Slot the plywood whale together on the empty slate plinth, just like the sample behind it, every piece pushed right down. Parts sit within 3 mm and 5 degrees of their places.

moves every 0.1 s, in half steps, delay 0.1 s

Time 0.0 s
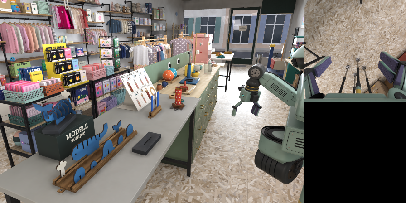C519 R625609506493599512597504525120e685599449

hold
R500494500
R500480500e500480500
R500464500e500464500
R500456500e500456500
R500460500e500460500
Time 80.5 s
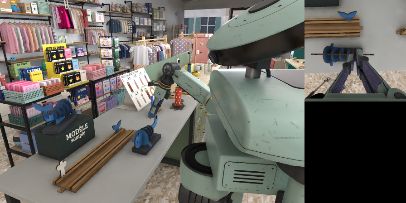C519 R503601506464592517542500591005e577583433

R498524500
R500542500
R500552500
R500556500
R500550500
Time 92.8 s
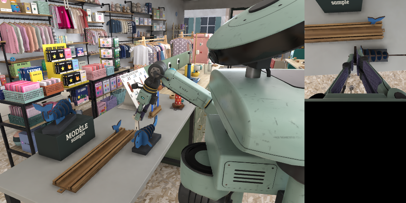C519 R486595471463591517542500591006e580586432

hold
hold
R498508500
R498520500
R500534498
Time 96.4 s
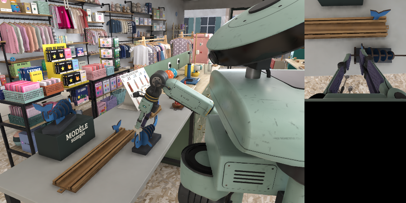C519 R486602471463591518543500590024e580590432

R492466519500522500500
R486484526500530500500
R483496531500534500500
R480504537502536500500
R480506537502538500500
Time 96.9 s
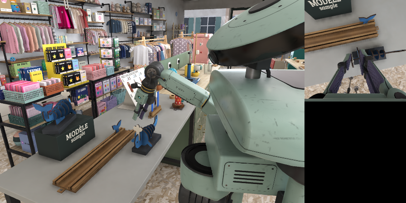C519 R482596479470592527566500575024e575582434

R478508536502538500500
R476510536502538500500
R474512537502538500500
R471512539500538500500
R469514539500538500500
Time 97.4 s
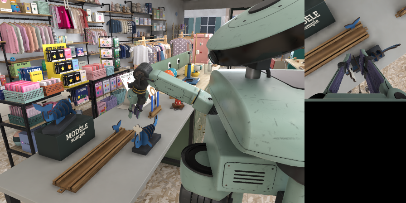C519 R476599488480591535586500550024e565577437

R469516539502538500500
R467516540502538500500
R465518540502536500500
R463520541502536500500
R463520541502538500500
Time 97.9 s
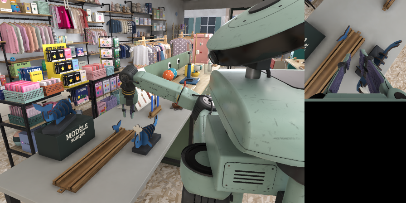C519 R466604500494591540599500515024e549574440

R460522543502538500500
R458524542502536500500
R456528544502538500500
R456528544502536500500
R456528544502534500500
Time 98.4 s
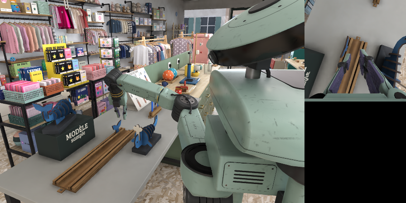C519 R456610511508591540598500480024e526575441

R459526538502532500500
R467520530502524500500
R475514521502516500500
R487508512502508500500
hold
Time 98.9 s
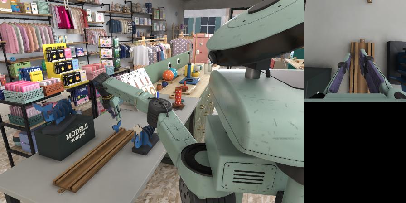C519 R448614518516591538592500461024e505578437

hold
R502500500500500500500
R500500500
hold
hold
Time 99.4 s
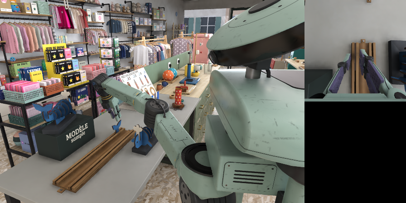C519 R448615518516591538592500461024e505578437

R500508498
R500516498
R500528498
R500536498
R500544498
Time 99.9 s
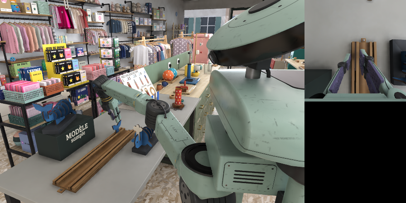C519 R448620518516591538592500461024e507580438

R500544500
R498538500
R500532500
R502522500
R502514500
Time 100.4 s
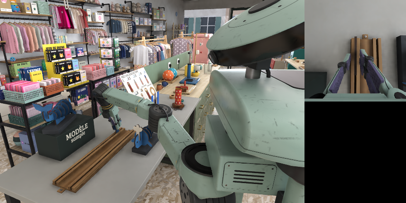C519 R448630518516591538592500461024e509585440

hold
hold
R500500500500500500476
hold
hold
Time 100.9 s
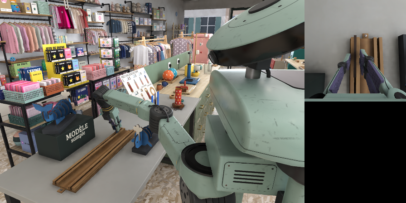C519 R448630518516591538592500461019e510585440

hold
hold
hold
hold
hold
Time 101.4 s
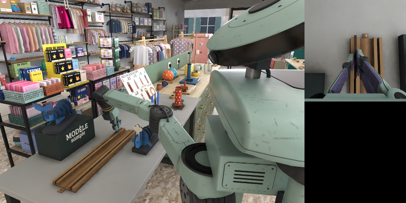C519 R448630518516591538592500461006e510585440

hold
hold
R498484500
R500466500
R502446500500498500500
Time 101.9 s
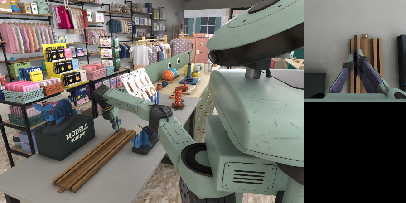C519 R448627518516591538592500461005e509584439

R510438500500496500500
R521436498500488500500
R535444497500482500500
R549454498500474500500
R558468496498466500500
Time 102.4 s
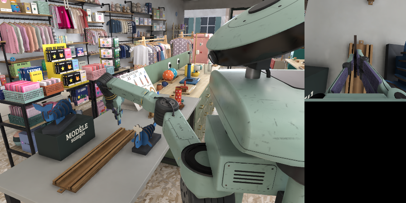C519 R456611517510591541597500476005e520576440

R564474497498462500500
R566476497498462500500e595502506
R562480497498462500500
R560482498500462500500
R559482500500462500500
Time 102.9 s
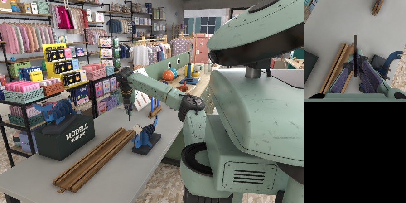C519 R473605516495591542599500512005e545576441

R559484500498462500500
R555486501498462500500
R555486501500462500500
R551486500500462500500
R549488502498462500500
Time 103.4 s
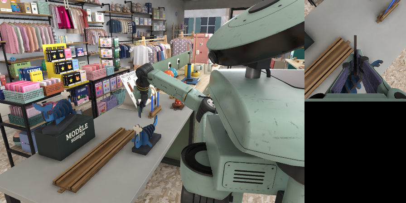C519 R487601516481591537589500546005e561578438

R548490504498462500500
R548490504500462500500
R546492506500462500500
R542492505500462500500
R540494506500462500500
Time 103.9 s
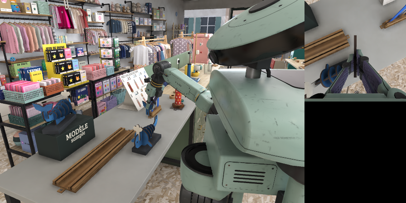C519 R498599517471591529571500571005e569580436

R540496506500462500500
R537498508500464500500
R531498507500468500500
R523498505500474500500
R516498503500482500500
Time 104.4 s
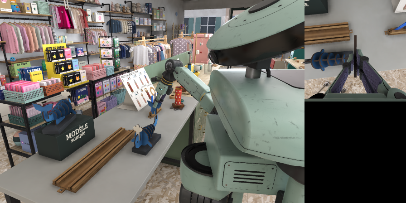C519 R507598519463591519546500589005e569582436

R508500502500490498500
hold
hold
hold
R500506500
R500514500
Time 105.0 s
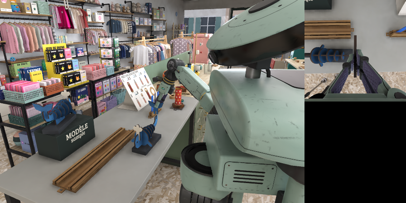C519 R508598519463591517542500591005e569582436

R502526500
R502532500
R502532500
R500526498
R500516498
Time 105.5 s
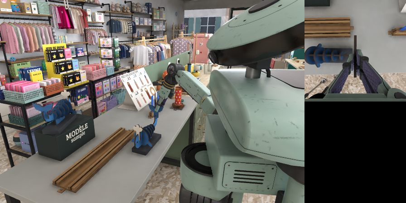C519 R508606519463591518542500591005e572586436

R500510500
hold
hold
hold
R500506500
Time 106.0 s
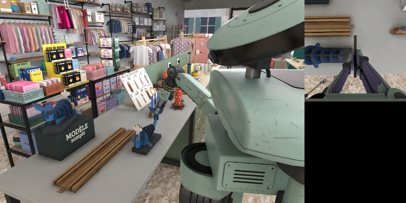C519 R508607519463591517542500591005e572587436

R500512500
R500516500
R500514500
R500512500
R500508500
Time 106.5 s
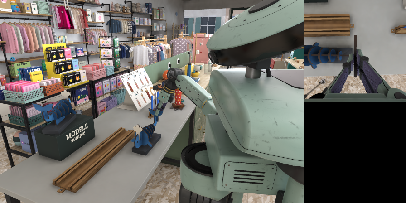C519 R508610519463591518542500591005e573589436

hold
hold
hold
R500500500500500500518
hold
hold
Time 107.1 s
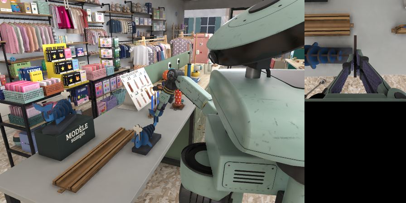C519 R508611519463591518542500591012e573589436

hold
hold
hold
R500498500
R500488500
R500474500
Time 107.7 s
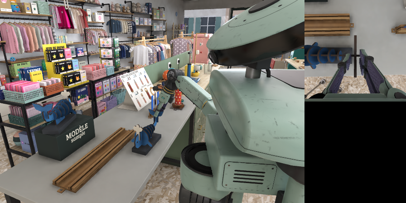C519 R508610519463591518542500591024e573588436

R500456500
R500444498
R502436490
R506438481
R505462487e496496501
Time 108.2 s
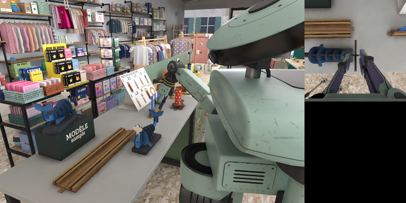C519 R509597518463591518542500591024e571580435

R501486494e490518508
R498502500498500500518e488526508
R506488481500500500500e511508496
R514468454500498500500
R521460429
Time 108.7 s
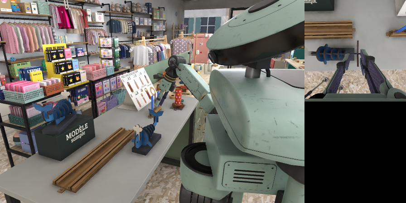C519 R510592514462591518542500591035e573583435

R523466419500496502500e552516476
R523476419e547524479
R521478427e529534488
R516484442498498500500e511534498
R513490458e499534504
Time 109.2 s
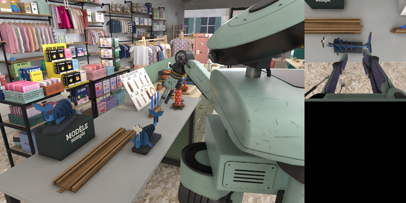C519 R516584493461591518540499592042e582589431

R507494477e495520505
hold
hold
hold
hold
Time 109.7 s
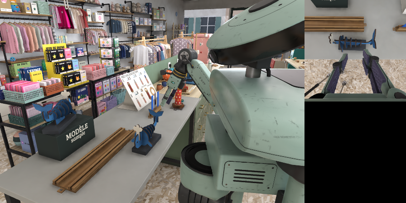C519 R517583490461591517540500592042e582592431

hold
hold
hold
hold
hold
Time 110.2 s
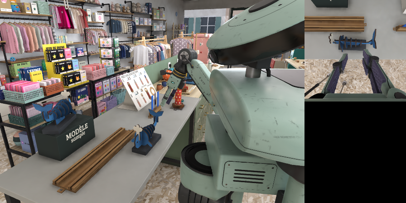C519 R517583490462591517540500592042e582592431

hold
hold
hold
hold
hold
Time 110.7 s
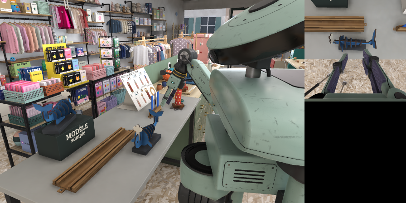C519 R517583490462591517540500592042e582592431

done
